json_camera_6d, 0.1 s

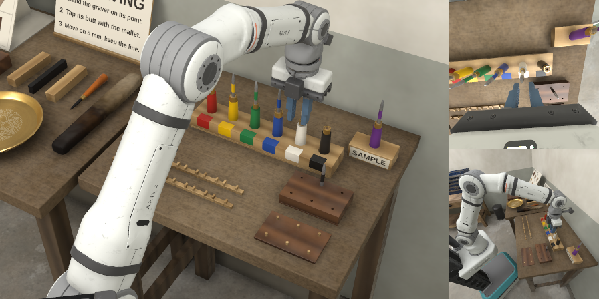R 152 -68 1415, 1 74 68, 87 33 -37, 19. Base. Camera 1039, -1 -74 -68
{"arm": {"position": [0.152, -0.068, 1.415], "rotation": [0.496, -0.591, 0.636, 0.868, 0.332, -0.368], "gripper": 0.019}, "base": [0.000, 0.000, 0.000]}

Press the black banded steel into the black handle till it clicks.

{"arm": {"position": [0.149, -0.039, 1.384], "rotation": [0.496, -0.590, 0.638, 0.869, 0.332, -0.368], "gripper": 0.019}, "base": [0.000, 0.000, 0.000]}
